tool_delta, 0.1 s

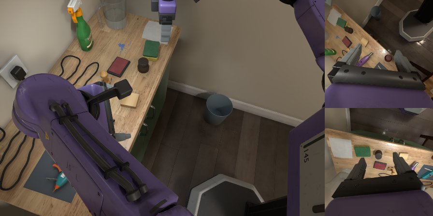R 40 505 605, 1 100 0, 7 -1 -100, 77. L -70 454 243, 37 84 40, 23 34 -91, 94. Camera 730, 6 86 50, 100 -7 0

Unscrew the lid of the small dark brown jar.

R449490553501499485500 L493484531519514481500
